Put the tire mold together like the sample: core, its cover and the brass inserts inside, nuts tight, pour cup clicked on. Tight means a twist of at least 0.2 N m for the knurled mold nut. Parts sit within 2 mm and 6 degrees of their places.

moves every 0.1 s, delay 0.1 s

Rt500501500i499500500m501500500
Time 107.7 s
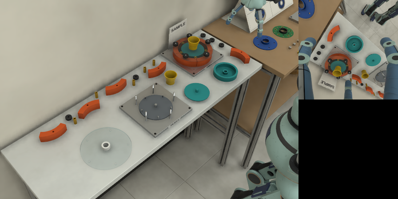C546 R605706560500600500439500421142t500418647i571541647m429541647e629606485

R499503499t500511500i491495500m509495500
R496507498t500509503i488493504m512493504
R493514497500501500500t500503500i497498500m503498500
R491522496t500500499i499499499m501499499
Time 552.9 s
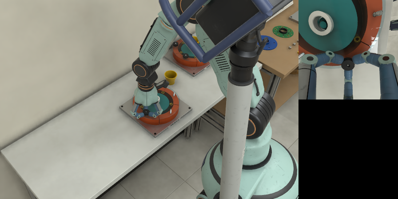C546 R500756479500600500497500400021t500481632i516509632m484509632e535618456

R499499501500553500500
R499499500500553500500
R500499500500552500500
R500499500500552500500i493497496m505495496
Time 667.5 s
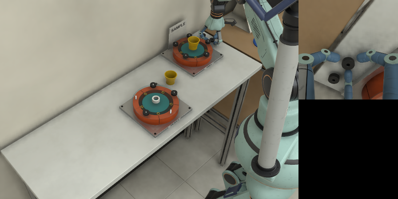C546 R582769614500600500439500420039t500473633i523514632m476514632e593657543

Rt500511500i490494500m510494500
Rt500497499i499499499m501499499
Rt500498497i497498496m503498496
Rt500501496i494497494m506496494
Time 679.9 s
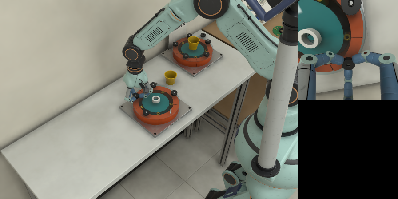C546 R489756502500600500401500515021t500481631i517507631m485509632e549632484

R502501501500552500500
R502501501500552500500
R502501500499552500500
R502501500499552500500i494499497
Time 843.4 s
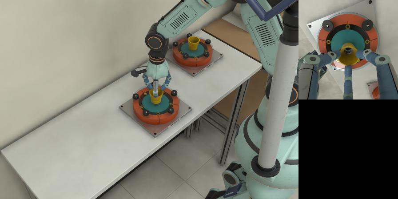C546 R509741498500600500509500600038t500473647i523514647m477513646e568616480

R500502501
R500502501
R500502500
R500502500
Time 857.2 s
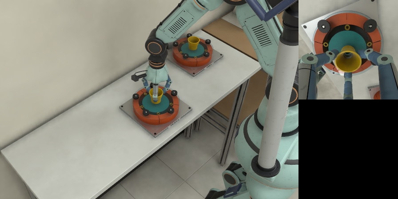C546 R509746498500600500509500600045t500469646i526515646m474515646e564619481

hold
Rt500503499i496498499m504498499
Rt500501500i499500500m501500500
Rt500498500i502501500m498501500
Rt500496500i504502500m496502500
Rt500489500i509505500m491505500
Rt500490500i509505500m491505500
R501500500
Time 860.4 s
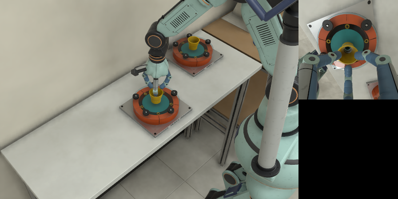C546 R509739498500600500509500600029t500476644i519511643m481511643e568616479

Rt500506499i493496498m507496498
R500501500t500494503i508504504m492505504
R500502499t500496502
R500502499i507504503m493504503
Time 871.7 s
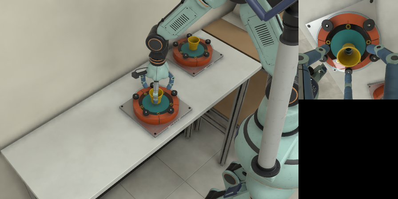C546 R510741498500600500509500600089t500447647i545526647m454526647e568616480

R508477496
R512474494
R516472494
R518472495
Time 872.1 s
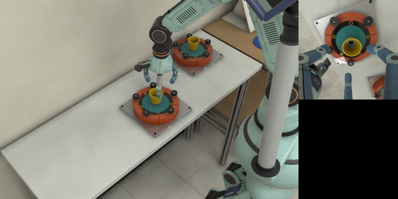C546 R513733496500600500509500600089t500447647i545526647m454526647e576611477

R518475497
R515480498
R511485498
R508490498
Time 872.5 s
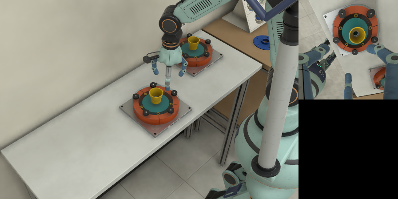C546 R521720494499600500509500600089t500447647i545526647m454526647e588606473

R505494498
R502496499
hold
hold
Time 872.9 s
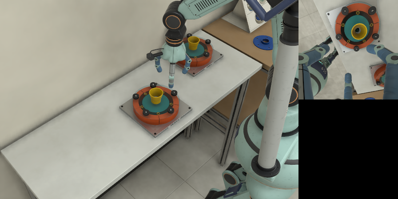C546 R523717494500600500509500600089t500447647i545526647m454526647e591605471

hold
hold
hold
hold
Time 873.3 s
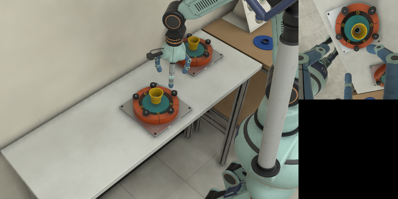C546 R523717494500600500509500600089t500447647i545526647m454526647e591605471

hold
hold
hold
hold
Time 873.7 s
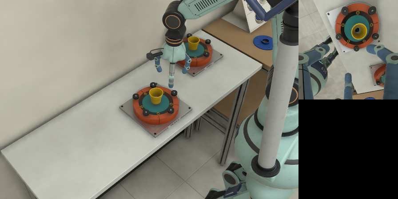C546 R523717494500600500509500600089t500447647i545526647m454526647e591605471

done
